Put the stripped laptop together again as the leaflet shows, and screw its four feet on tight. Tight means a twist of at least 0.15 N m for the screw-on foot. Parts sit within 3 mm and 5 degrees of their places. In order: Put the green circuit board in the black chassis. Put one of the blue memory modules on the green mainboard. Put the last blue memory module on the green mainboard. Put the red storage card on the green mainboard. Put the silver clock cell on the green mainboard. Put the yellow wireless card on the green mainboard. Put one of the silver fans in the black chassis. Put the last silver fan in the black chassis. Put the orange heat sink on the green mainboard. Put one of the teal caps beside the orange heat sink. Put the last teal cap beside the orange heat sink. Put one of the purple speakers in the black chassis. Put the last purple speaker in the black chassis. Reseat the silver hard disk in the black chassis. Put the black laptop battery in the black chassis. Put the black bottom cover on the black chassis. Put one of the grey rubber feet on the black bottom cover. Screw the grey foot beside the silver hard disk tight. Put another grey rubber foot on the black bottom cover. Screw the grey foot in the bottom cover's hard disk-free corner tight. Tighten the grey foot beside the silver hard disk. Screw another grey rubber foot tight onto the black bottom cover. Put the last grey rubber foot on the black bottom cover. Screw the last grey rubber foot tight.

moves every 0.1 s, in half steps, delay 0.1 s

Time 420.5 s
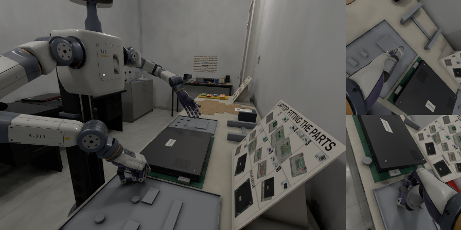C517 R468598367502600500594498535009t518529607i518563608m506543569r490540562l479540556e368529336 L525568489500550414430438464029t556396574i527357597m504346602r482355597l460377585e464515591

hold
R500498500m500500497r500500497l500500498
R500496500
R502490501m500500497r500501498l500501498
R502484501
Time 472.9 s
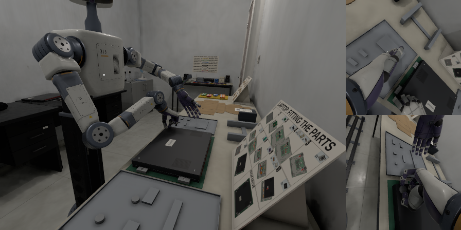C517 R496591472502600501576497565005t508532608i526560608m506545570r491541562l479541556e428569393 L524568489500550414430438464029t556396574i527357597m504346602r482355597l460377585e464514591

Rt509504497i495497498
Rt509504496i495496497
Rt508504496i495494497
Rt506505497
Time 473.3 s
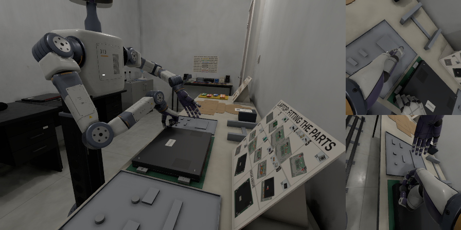C517 R496591472502600501576497565009t517531608i519564609m506545570r491541562l479541556e428569393 L524568489500550414430438464029t556396574i527357597m504346602r482355597l460377585e464515591

Rt503499499i499499499
Rt502498499i500503499
Rt501497499i499505499
Rt498498500i502504500
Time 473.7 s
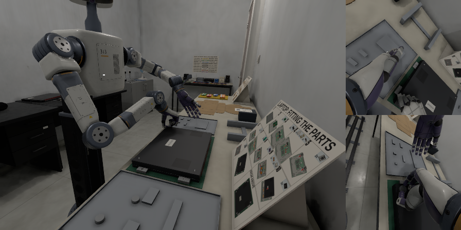C517 R496591472502600501576497565013t520528607i517566608m506545570r491541562l479541556e429569394 L525568489500550414430438464029t556396574i527357597m504346602r482355597l460377585e464515591

Rt492499500i507501500
Rt487501500i511497500
Rt487503500i511495500
Rt493504500i506495500
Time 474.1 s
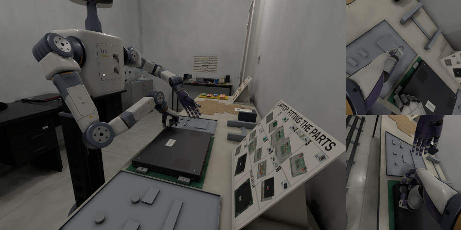C517 R496591472502600501576497565012t507528607i528565608m506545570r491541562l479541556e429569394 L525568489500550414430438464029t556396574i527357597m504346602r482355597l460377585e464515591

Rt500506499i500494499
Rt504508499i496492498
Rt505508498i495492498
Rt506506499i497496499
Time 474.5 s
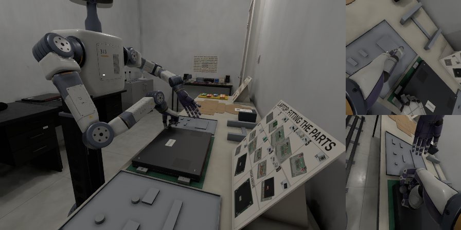C517 R496591472502600501576497565004t506533607i528559608m506545570r491541562l479541556e428569393 L525568489500550414430438464029t556396574i527357597m504346602r482355597l460377585e464514591

Rt506505498i496496498
Rt507504498i496497498
Rt507504497i495497497
Rt509504497i495496497
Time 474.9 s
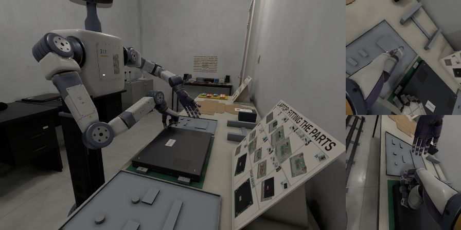C517 R496591472502600501576497565006t510532608i526561609m506545570r491541562l479541556e428569393 L524568489500550414430438464029t556396574i527357597m504346602r482355597l460377585e464514591

Rt509504497i495495497
Rt508505497i495494497
Rt506505497
hold
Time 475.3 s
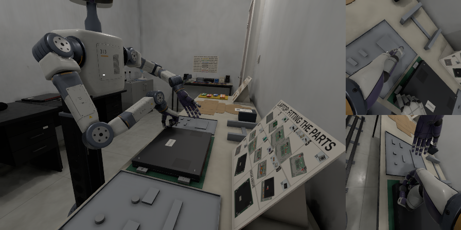C517 R496591472502600501576497565009t518530608i518563609m506545570r491541562l479541556e429569393 L525568489500550414430438464029t556396574i527357597m504346602r482355597l460377585e464515591

Rt502498499i499502500
Rt501497499i499505500
Rt500497499i500505499
Rt495499500i505503500
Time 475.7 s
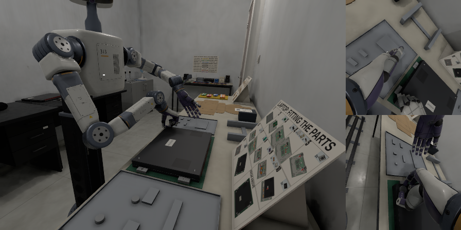C517 R496591472502600501576497565014t519527606i517567608m506545570r491541562l479541556e429569394 L525568489500550414430438464029t556396574i527357597m504346602r482355597l460377585e464515591

Rt489501500i510499500
Rt486503500i512496500
Rt490504500i508495500
Rt497505500i502494499
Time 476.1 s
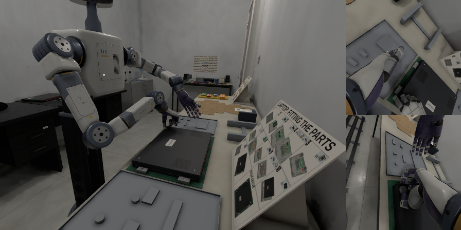C517 R496591472502600501576497565010t505529606i530564608m506545570r491541562l479541556e429569394 L525568489500550414430438464029t556396574i527357597m504346602r482355597l460377585e464514591

Rt503507499i497492498
Rt505508499i495492498
Rt506506499
Rt506505498
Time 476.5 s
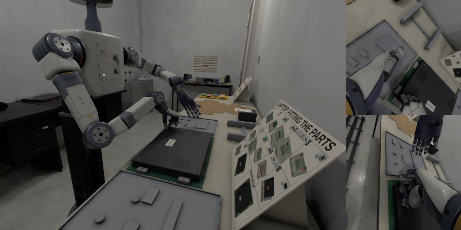C517 R496591472502600501576497565004t506533607i528559608m506545570r491541562l479541556e429569393 L524568489500550414430438464029t556396574i527357597m504346602r482355597l460377585e464514591

Rt507504498i496497498
Rt508504497
Rt509504497i495497497
Rt509504497i495496497
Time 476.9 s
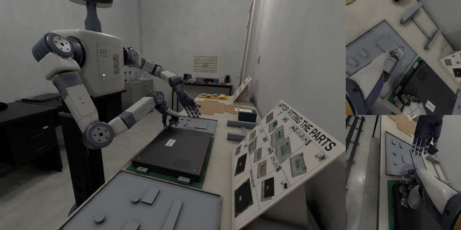C517 R496591472502600501576497565007t511532608i525562609m506545570r491541562l479541556e429569393 L524568489500550414430438464029t556396574i527357597m504346602r482355597l460377585e464514591

Rt508504496i494495497
Rt507505496
hold
Rt503498499i499501499
